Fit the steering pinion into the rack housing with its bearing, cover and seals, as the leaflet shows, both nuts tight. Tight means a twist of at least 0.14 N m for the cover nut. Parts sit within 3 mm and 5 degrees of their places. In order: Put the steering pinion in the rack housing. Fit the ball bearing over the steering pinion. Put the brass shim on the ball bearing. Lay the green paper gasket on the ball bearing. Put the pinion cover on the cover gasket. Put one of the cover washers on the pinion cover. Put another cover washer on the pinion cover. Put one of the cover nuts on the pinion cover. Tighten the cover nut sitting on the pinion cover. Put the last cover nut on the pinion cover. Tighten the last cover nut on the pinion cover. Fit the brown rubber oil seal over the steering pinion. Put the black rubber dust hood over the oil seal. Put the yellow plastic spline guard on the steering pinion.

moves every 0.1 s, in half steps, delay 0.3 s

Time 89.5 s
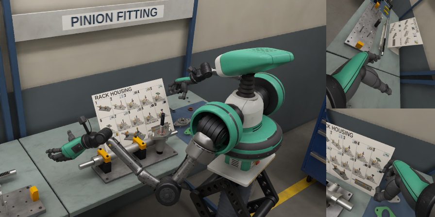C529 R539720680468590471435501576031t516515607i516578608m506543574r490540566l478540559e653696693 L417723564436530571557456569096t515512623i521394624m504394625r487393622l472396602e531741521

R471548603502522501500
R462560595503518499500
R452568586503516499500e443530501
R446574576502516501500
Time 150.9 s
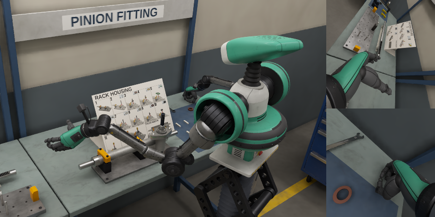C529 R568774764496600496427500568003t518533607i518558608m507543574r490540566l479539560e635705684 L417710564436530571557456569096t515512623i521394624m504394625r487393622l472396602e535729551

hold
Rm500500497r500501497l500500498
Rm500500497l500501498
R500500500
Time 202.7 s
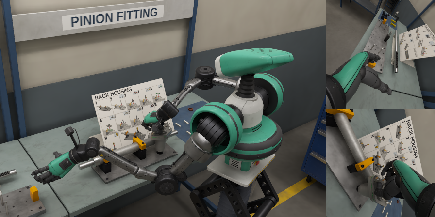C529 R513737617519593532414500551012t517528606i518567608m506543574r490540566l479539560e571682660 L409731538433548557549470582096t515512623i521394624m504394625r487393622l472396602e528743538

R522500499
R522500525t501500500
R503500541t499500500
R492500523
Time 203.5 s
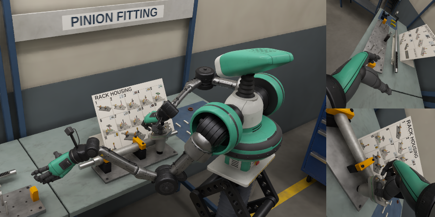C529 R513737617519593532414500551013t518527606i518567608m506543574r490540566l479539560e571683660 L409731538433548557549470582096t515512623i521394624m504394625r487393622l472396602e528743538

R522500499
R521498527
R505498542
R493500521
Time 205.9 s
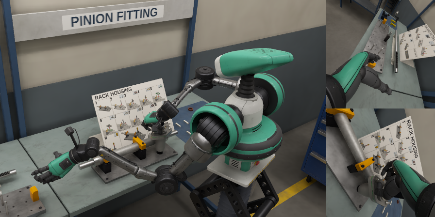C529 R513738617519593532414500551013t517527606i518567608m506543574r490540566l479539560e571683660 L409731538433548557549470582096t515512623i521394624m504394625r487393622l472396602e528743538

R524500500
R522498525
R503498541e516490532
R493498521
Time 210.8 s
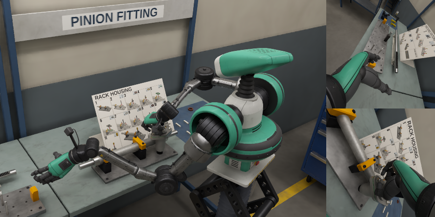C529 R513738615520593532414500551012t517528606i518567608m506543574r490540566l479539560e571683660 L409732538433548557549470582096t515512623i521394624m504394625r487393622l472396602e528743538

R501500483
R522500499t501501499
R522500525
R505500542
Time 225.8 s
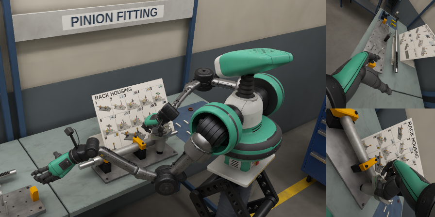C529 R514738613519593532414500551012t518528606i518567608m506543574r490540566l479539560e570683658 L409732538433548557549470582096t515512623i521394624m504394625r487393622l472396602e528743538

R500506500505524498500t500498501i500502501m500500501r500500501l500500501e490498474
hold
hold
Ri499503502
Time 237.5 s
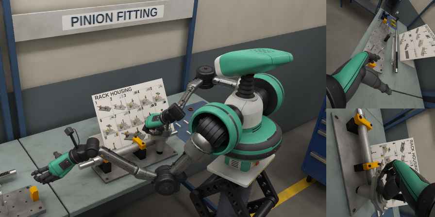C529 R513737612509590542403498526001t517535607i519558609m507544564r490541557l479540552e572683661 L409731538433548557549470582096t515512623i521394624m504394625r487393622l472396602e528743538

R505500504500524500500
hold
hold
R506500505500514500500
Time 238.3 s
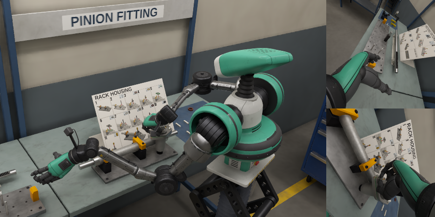C529 R513737612522590537416498554001t517535607i519558609m507545563r490542556l478542551e568687654 L409732538433548557549470582096t515512623i521394624m504394625r487393622l472396602e528743538

hold
hold
Rt503515491i502485491
Rt501500500i500499500r500499500
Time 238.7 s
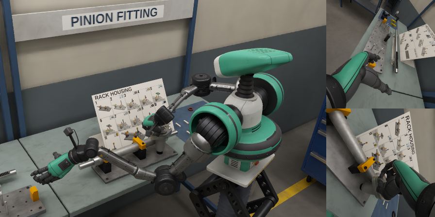C529 R513738612525590535422498562001t516535607i519558609m507545563r490543556l478542550e567688651 L409732538433548557549470582096t515512623i521394624m504394625r487393622l472396602e528743538

Rt500499500i500501500
Rt499498500i499502500
Rt499497500i499502499
Rt500496500i500502499
Rt501495499i499505499m500499504r500499504l501498502
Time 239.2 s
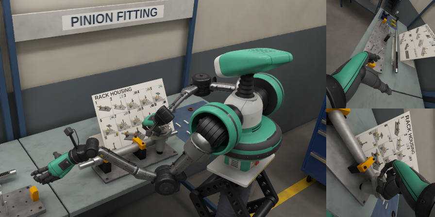C529 R513737613526590535422498563002t517535607i519559609m507545563r490542556l478542550e567688652 L409732538433548557549470582096t515512623i521394624m504394625r487393622l472396602e528743538

Rt501497500m500498507l501498505
R500500500i499503500m500498508r500497505l500499504
Ri499500500m500500506r500499505l500499503
Rm500501505r500500504l500499504
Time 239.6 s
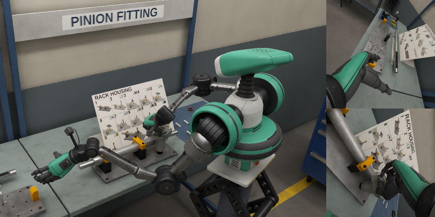C529 R514738613526590535422498563007t516531607i519561608m507545563r490542556l478542550e567688652 L409731538433548557549470582096t515512623i521394624m504394625r487393622l472396602e528743538

Rr500501503l501499504
Rr500500502
Rr500500502
Rl500500501
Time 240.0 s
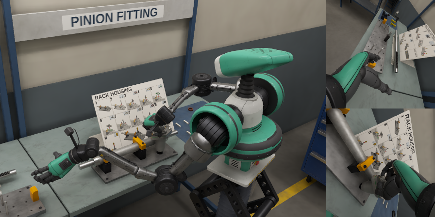C529 R514738613525590535422498563010t517529607i518564608m507543572r490540563l478539556e567688652 L409732538433548557549470582096t515512623i521394624m504394625r487393622l472396602e528743538

R500500500500498500500
R498500499500488500500
R499500497500476500500
R499498497500468500500
R501498498498470499500
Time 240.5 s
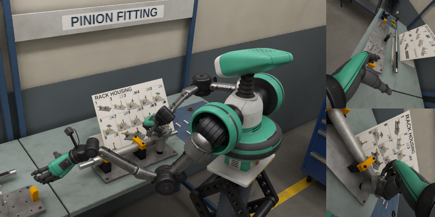C529 R514738613525590535422498562010t517529607i518564608m507544574r490540566l479539559e567688652 L409732538433548557549470582096t515512623i521394624m504394625r487393622l472396602e528743538

R501498498497480501500
hold
hold
Rt500503500i500497500
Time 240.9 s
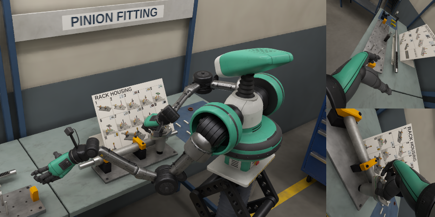C529 R513738613518590539411498545010t517529607i518564608m507544574r490540566l479539559e569687656 L409731538433548557549470582096t515512623i521394624m504394625r487393622l472396602e528743538

Rt501505500i501495500
R500500500i501495500
Ri500495500
Rt500502500i500495500
Ri501495500
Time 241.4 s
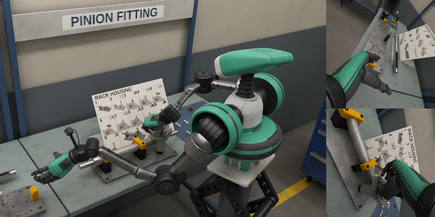C529 R513738612517591539410498544008t517530607i518563608m507544574r490540566l479539559e570686657 L409732538433548557549470582096t515512623i521394624m504394625r487393622l472396602e528743538

Rt499500499i500499499
Rt501508494i502490493m500500499r500500499l500500499
Rt502518488i504482486m500500497r500500497l501500497
Rt504525482i506475480
Rt504525483i506476481m500500497r500500497
Rt503523485i505477483m500500497r500500497l501501497
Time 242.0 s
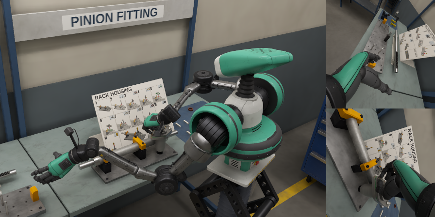C529 R513738612517591539410498544002t517534606i518558608m507544574r490540566l479539559e570686657 L409732538433548557549470582096t515512623i521394624m504394625r487393622l472396602e528743538

Rt503521486i505478484m500500497
Rt503523484i505476482m500500497r500500497
Rt504526481i506474479m500500497r500500497l500500498
Rm500500497l500500498
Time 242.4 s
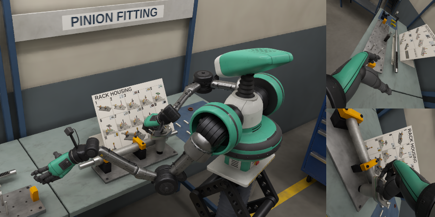C529 R513738612517591539410498544001t518535606i519558608m507544570r490540562l479539556e570686657 L409732538433548557549470582096t515512623i521394624m504394625r487393622l472396602e528743538

R502500501502508501500m500500497r500501497e495494491
R502500501500522500500m500500497l500501499
R503500503501532498500
R505500504501538498500e488506473
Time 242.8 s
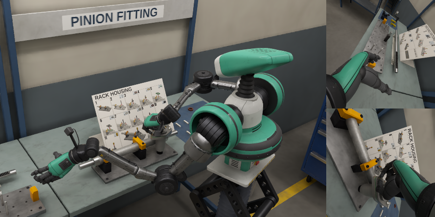C529 R513738612517591539410498544001t518535606i519558609m507544566r491540559l479540553e570686657 L409732538433548557549470582096t515512623i521394624m504394625r487393622l472396602e528743538

R505500504502530501500m500501499r499501499l500501499
R505500504502518501500e493494486
hold
R507500503500502500500
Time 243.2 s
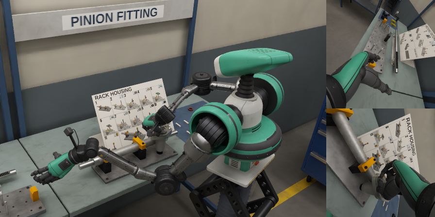C529 R513738612524590535420498560001t516535607i519558608m507544563r491541557l479541552e567687652 L409732538433548557548470582096t515512623i521394624m504394625r487393622l472396602e528743538

hold
hold
R506500505500516500500e495484491
R506500505500528500500e491470481
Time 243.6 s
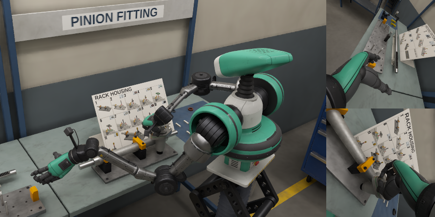C529 R513738612526590533424498565001t516535607i519558608m507545563r490542556l478541551e567686651 L409732538433548557549470582096t515512623i521394624m504394625r487393622l472396602e528743538

R507500503502524501500e494476484
Re497490492
hold
hold
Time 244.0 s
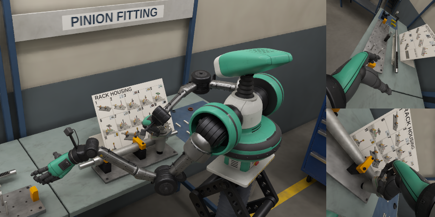C529 R513738612530591530432498573002t515535607i519558608m507545563r490542556l478541551e566683649 L409732538433548557548470582096t515512623i521394624m504394625r487393622l472396602e528743538

Rt508526479i505475481r500501499
Rt505515491i502486492r500501500
Rt499500500i500499500r500499500
R509500504t500499500i500501500r500499500
Rt499498500i499502500
Rt500497500i500502500
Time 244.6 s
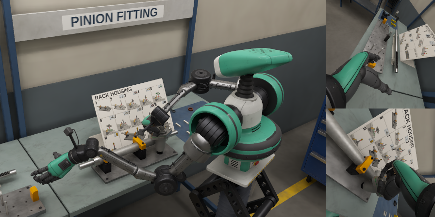C529 R513738612530590530433498574001t515535607i519558608m507545563r490543556l478541551e565682647 L409732538433548557549470582096t515512623i521394624m504394625r487393622l472396602e528743538

Rt500496500i500502499
Rt501495499i499505499m500499504r500499502l500500502
Rt502497499m500499506r500499506l500499503
Ri498502500m500500507r500499505l501498506
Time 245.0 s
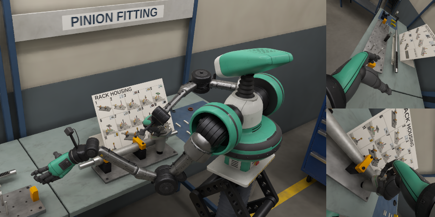C529 R514738613530590530434498575005t514533607i519561608m507545563r490542556l478541551e565682648 L409732538433548557549470582096t515512623i521394624m504394625r487393622l472396602e528743538

Rt502500500i499500500m500500506l501498505
Ri500499500m500500506r500501504l500500503
Rl500500502
Rl500500502
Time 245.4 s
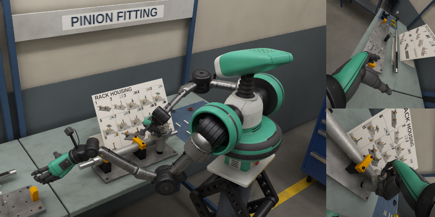C529 R514738613530590530434498575010t516529606i518565607m507544567r490540560l478541553e565682648 L409732538433548557549470582096t515512623i521394624m504394625r487393622l472396602e528743538

Rr500500502
hold
R500496500t500499500i499501500r500499501l500500501
R495480496
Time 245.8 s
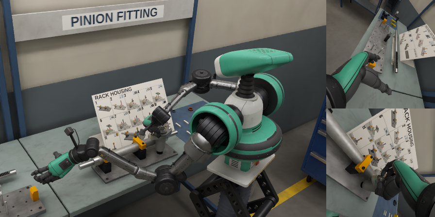C529 R514738613530590530434497575010t517529606i518564608m507544574r490541565l479539559e565682648 L409732538433548557549470582096t515512623i521394624m504394625r487393622l472396602e528743538

R493458492i500501500e499466493
R493426492e499434488
R494400495e506412492
R497384501e512406492 Le500500500
R505386513498500499500e521408503
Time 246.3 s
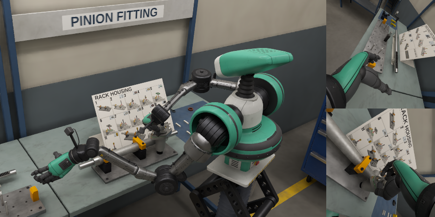C529 R513735612530590530434497575011t517529606i517565608m507544574r490540566l478539560e565679647 L409732538433548557549470582096t515512623i521394624m504394625r487393622l472396602e528743538

R521414547493502506500e541416545
R536446585487502514500e567424590
R549472610485504519500e591428609
R553484616483504519500e603444608
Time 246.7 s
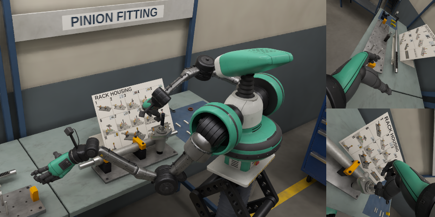C529 R513713612530591530434498575011t517529606i518565608m507544574r490540566l478539560e567661646 L409732538433548557549470582096t515512623i521394624m504394625r487393622l472396602e528743538

R554490614484504517500e606474605
R553492612484504517500e611504605
R551492611485504518500e618520598
R550492613485504518500e627524584
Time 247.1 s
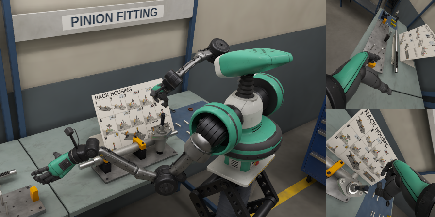C529 R521705631519596520435497576011t517528606i518565608m507544574r490540566l478539560e584647665 L409732538433548557549470582096t515512623i521394624m504394625r487393622l472396602e528743538

R549494614485502518500e633540574
R548500616483502519500e637556562
R543508618483504519500
R534514619484504521500
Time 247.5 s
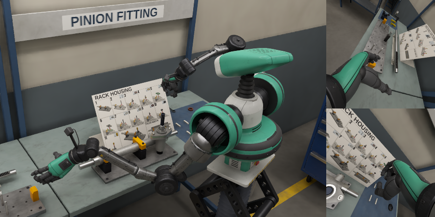C529 R530704650508599511437497578011t517528606i518565608m507544574r490540566l478539560e608649685 L409732538433548557549470582096t515512623i521394624m504394625r487393622l472396602e528743538

R525526619484504521500
R517534618485504519500
R506544613486504516500
R497552608490504513500
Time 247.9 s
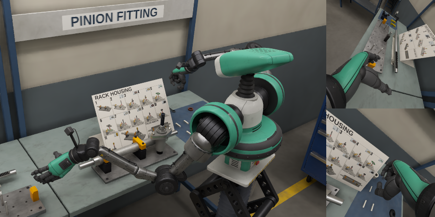C529 R539705676493600497439498579011t517528606i518565608m507544574r490540566l478539560e635661694 L409731538433548557549470582096t515512623i521394624m504394625r487393622l472396602e528743538

R486562603491502511500
R478568598492502512500e501520503
R469574592493502510500e482512505
R464578585493502510500
